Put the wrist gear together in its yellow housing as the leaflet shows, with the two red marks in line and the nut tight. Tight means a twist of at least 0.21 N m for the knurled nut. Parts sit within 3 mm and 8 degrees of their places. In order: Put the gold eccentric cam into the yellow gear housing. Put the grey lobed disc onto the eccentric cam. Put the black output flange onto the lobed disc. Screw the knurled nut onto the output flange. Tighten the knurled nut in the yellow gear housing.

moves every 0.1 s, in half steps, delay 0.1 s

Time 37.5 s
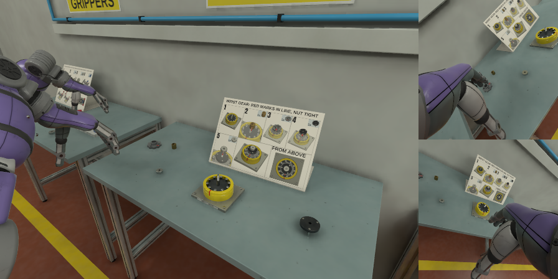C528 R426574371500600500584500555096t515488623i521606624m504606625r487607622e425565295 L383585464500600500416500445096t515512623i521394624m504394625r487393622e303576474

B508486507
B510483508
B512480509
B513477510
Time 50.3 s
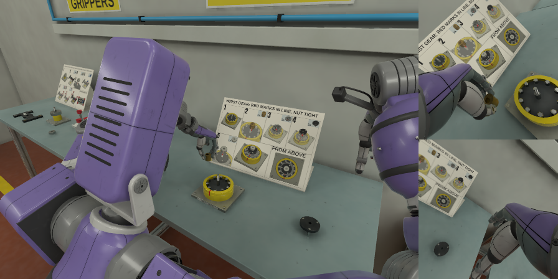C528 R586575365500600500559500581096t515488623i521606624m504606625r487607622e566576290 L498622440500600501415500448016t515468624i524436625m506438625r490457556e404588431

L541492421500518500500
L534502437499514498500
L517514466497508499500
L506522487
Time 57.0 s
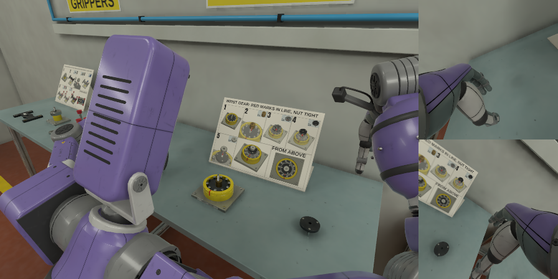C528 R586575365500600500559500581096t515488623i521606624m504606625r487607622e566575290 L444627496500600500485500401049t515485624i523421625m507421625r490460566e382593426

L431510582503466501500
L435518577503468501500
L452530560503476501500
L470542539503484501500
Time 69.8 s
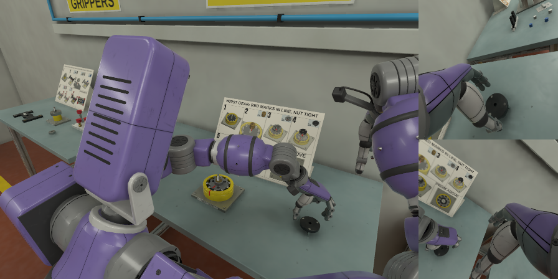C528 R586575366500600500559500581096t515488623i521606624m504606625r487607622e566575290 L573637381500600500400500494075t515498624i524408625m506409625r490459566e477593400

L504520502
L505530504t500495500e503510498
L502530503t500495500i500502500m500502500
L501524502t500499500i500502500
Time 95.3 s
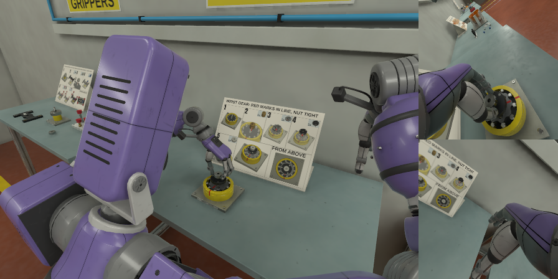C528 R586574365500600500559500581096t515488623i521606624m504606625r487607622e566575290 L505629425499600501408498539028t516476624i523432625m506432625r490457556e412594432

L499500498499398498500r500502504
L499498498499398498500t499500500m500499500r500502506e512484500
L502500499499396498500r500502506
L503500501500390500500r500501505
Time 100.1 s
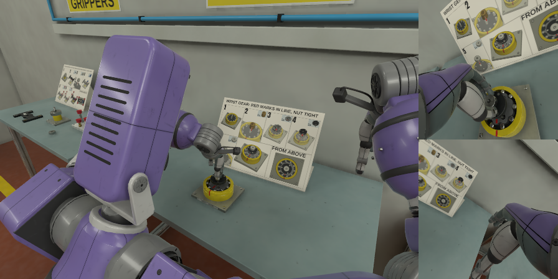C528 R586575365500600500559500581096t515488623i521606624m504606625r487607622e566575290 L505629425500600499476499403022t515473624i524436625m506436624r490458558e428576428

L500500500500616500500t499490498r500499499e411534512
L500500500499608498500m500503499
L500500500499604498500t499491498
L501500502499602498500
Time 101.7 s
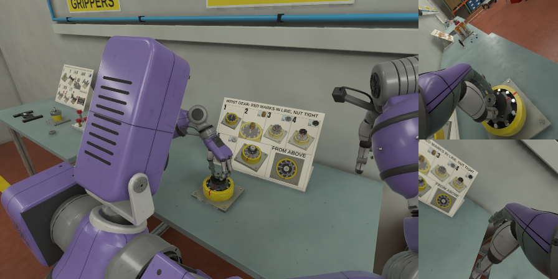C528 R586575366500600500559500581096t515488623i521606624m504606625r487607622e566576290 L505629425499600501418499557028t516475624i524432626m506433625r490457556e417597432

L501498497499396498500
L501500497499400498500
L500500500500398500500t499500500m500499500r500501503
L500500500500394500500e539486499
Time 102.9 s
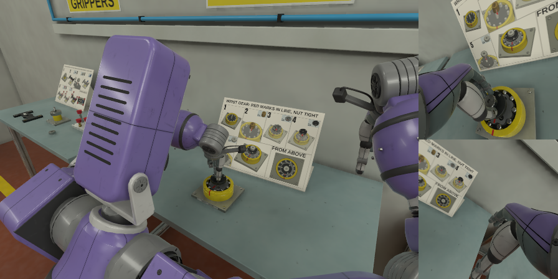C528 R586575365500600500559500581096t515488623i521606624m504606625r487607622e566575290 L505629424500600500503500400026t515474625i523434625m506433625r490460565e435576426

L498500501498614501500r500500497
L498500501500624500500r500500497
L501500502502618499500t500484496e405536514
L501500502499608498500r500500497
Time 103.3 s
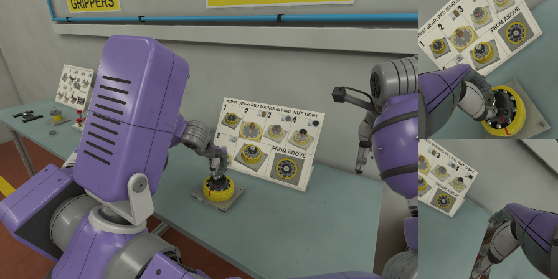C528 R586575365500600500559500581096t515488623i521606624m504606625r487607622e566576290 L505629424499600500436499423023t516472624i523435625m506435624r490459561e417580430

L501500502499604498500t499485496r500499497
L501500502499602498500t499487496i499506498m500504498
L501500502499598498500t499489497i500505499m500503499r500499498
L503500501499604498500t499490498r500499498e529556508
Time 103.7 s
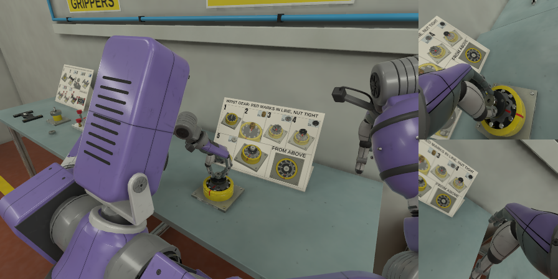C528 R586575365500600500559500581096t515488623i521606624m504606625r487607622e566576290 L505629424499600500400499498023t515472624i523435625m506434624r490459558e408589431

L503500501499608498500
L503500501499614498500t499490498i499504499m500503499r500499499
L503500501500620500500t499492498m500502499
L502500499499590498500t500496499i500502499m500501499
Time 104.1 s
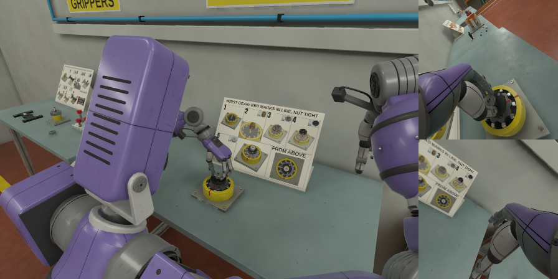C528 R586575365500600500559500581096t515488623i521606624m504606625r487607622e566575290 L505629425500600501421499562023t515472624i524435625m506434625r490458556e417596432

L502500499497546499500t500501500i500501500m500501500
L502500499500482500500t500501500i500499500m500499500r500501500
L500500500501422502500t499502500i500498500m500498500e433492508
L498500501500394500500
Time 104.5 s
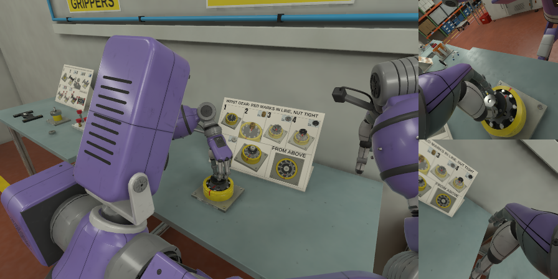C528 R586575366500600500559500581096t515488623i521606624m504606625r487607622e566575290 L505629424500600500445500584026t516475625i524434625m506434625r490457556e426598431

L498500501499390498500m500499500e414476501
L500500500499392498500i500499500r500500501
L499498498499398498500r500500502
L499498498501400497500r500500503
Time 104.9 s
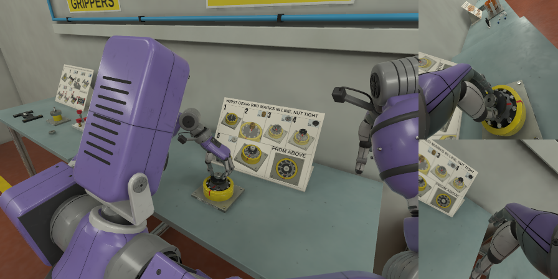C528 R586575365500600500559500581096t515488623i521606624m504606625r487607622e566576290 L505629425499600500402499520028t515475624i524432625m506432624r490458556e409593432

L499500498502398499500r500501503e512482500
L502500499500398500500m500499501r500501505
L503500501500390500500r500501505
L501498502500380500500e586464492
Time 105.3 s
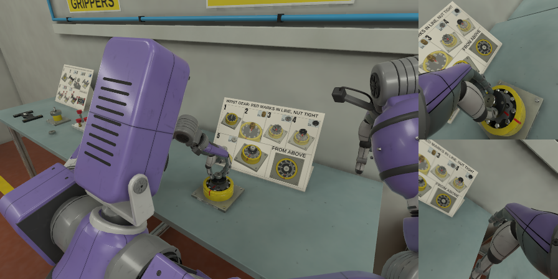C528 R586575365500600500559500581096t515488623i521606624m504606625r487607622e566576290 L505629424499600500414499449029t515475624i524431625m506432625r490459560e411588432

L500500500500380500500r500500503
L500500500501380502500t500498500i500501500m500501500r500500503e606446470
L500502500502410503500t500497500e579442468
L500496500504456502500t501492498i499503499m500503499r500501500e542458477
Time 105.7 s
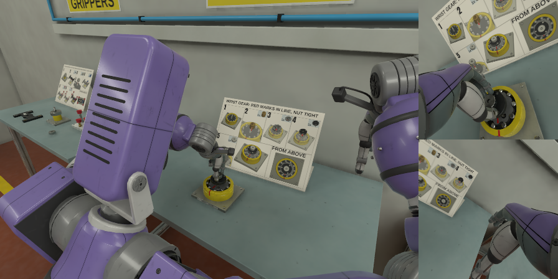C528 R586575365500600500559500581096t515488623i521606624m504606625r487607622e566575290 L505630425501600499484499401029t515475625i524432625m506431625r490459565e430580428

L498498501501520502500t501486497i499506499m500506498r500500497
L498500501498578501500t502482495i499508498m500507497e429504518
L498500501498612501500r500500497
L498500501500620500500t500483495i499506498m500507498r500500497e397530519
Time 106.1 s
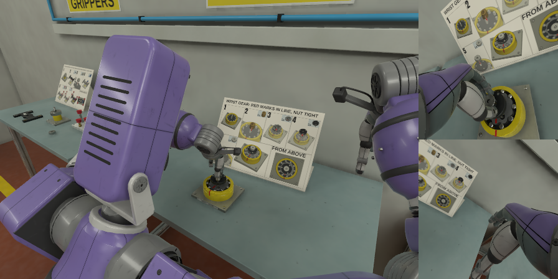C528 R586575365500600500559500581096t515488623i521606624m504606625r487607622e566575290 L505629424500600500477500403023t516473624i523435625m506434624r490460563e428576427

L499500503500618500500
L501500502500608500500r500500497e430534508
L501498502499604498500r500499497
L501500502499600498500
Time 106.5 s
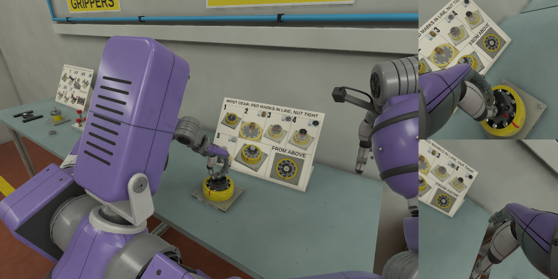C528 R586574365500600500559500581096t515488623i521606624m504606625r487607622e566576290 L505629424499600500412499452022t516472624i523435625m506434625r490460560e410582430

L501500502499600498500t499485496m500506498r500499498
L501498502499604498500e524556509
L503498501499608498500t499486496i499506499r500499498
L503500501497616499500
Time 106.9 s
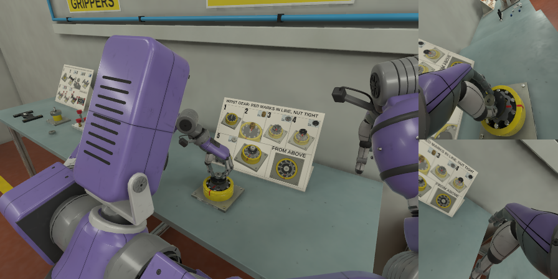C528 R586575365500600500559500581096t515488623i521606624m504606625r487607622e566576290 L505629424499600501403499523023t516472624i523435625m506434625r490458557e409591432

L503500501497620499500t498488497i500505499m500505498r500499499
L503498501499596498500t499494498i500503499m500503499
L502498499499552498500t500501500i500500499m500501500r500501501
L502498499500520500500i499499500m500499500r500501501
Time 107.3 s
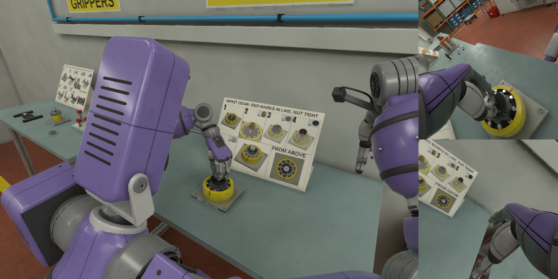C528 R586575366500600500559500581096t515488623i521606624m504606625r487607622e566576290 L505629425500600500447500585023t516472624i524434625m507434625r490457556e426597431

Lt500501500i499498500m500498500
L502500499i500499500
hold
Lt499499500
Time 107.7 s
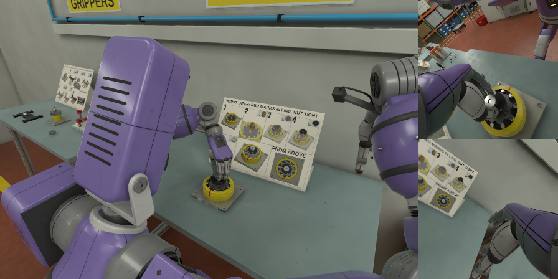C528 R586575366500600500559500581096t515488623i521606624m504606625r487607622e566576290 L505629424500600500454500589028t517475624i524433625m507432625r490458557e429597431

L500500500500468500500i500501500
L500502500500420500500e424490509
L498502501500394500500
L497498499499392498500t500498499
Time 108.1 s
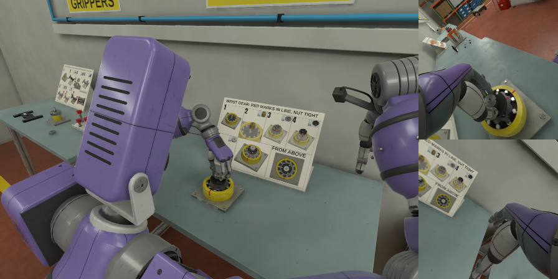C528 R586575366500600500559500581096t515488623i521606624m504606625r487607622e566576290 L505629425499600501425499566028t516475625i524433625m507432625r490458557e422597432

L500498500499392498500
L500498500501398497500t500499500
L499500498501400497500e482464494
Re500502500 L499500498499398498500t501499500e508478498
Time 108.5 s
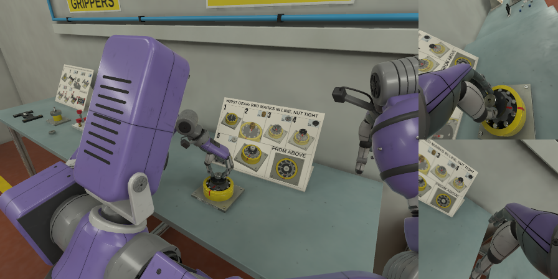C528 R586575366500600500559500581096t515488623i521606624m504606625r487607622e566575290 L505629425499600500400499494027t515475624i524433625m507432625r490458557e408592432

L500500500500396500500
L501500502500388500500
L501498502500384500500i500502500
L500500500500380500500e603466484
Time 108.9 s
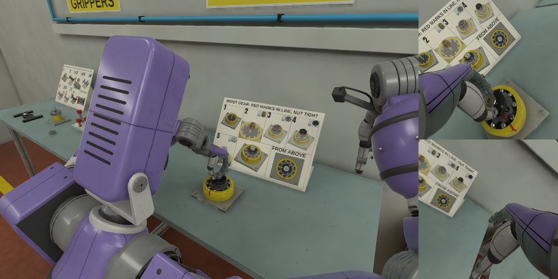C528 R586575366500600500559500581096t515488623i521606624m504606625r487607622e566576290 L505629425500600499433499425027t516475624i524433625m507432625r490458557e414587431

L502500499501380502500t499500500i500499500r500501502e606442470
L500498500502408503500t499498500i500499500r500501509e581438467
L498498501502450503500t500492498i499502499m500503499r500501507e545462477
L498498501501512502500t501485496i499506499m499506498r500500502e491480496
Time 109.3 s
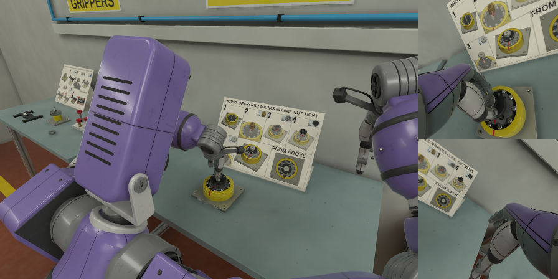C528 R586575365500600500559500581096t515488623i521606624m504606625r487607622e566576290 L505629425500600500501500400028t515475624i524433625m507432625r490460562e433577427

L500500500500574500500t502483496i499507499m499507498r500500497
L498500501500612500500t501484496
L498500501500622500500t501484496i499507499r500500497e393530521
L501500502500618500500i499507498m500506498r500499497
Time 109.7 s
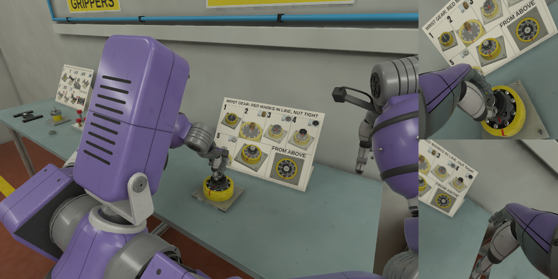C528 R586575365500600500559500581096t515488623i521606624m504606625r487607622e566576290 L505629424500600500448500414023t516472624i523434625m506434624r490460561e423577429

L501500502500610500500t499485496
L501500502499604498500t499486496m500505498r500499497e447532505
L501500502499600498500t499487496i500506498r500499498
L501500502499600498500
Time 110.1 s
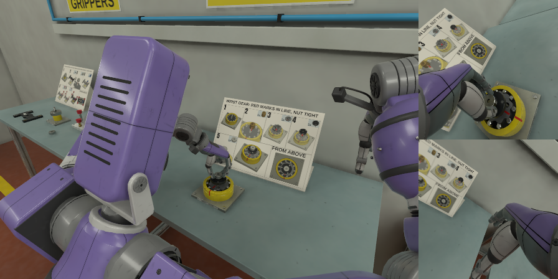C528 R586575366500600500559500581096t515488623i521606624m504606625r487607622e566576290 L505629424499600500403499475023t515472624i523435625m506434624r490458557e408583431

L502500503499604498500r500499499e522560510
L503500501499608498500t500485496r500499499
L503500501497612499500i499507499
L503498501498620501500
